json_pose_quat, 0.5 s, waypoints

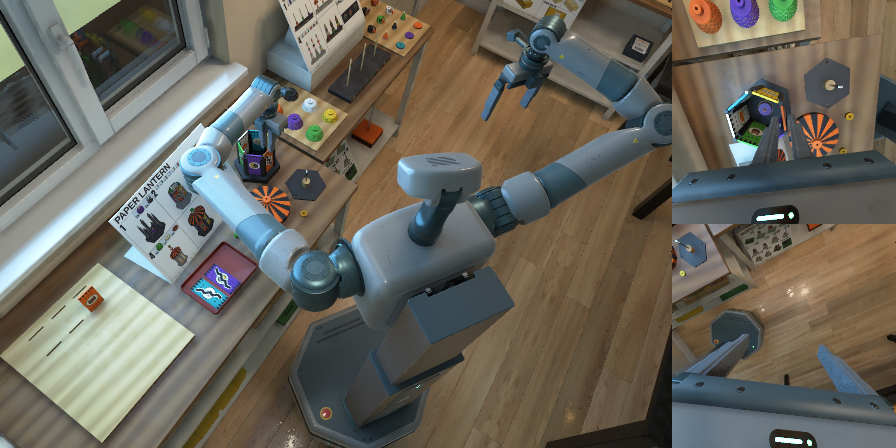R 360 -484 475, 0 0 -100, 0 -100 0, 128. L 704 118 165, 0 0 -100, -84 -54 0, 19. Base. Camera -291 456 1490, 42 -28 -87, -41 -91 9
{"right": {"position": [0.360, -0.484, 0.475], "rotation": [0.001, -1.000, 0.000, 0.001], "gripper": 0.128}, "left": {"position": [0.704, 0.118, 0.165], "rotation": [0.001, -0.879, 0.478, 0.000], "gripper": 0.019}, "base": [0.000, 0.000, 0.000]}

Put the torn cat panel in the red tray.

{"left": {"position": [0.705, 0.120, 0.130], "rotation": [0.001, -0.878, 0.478, -0.001]}}
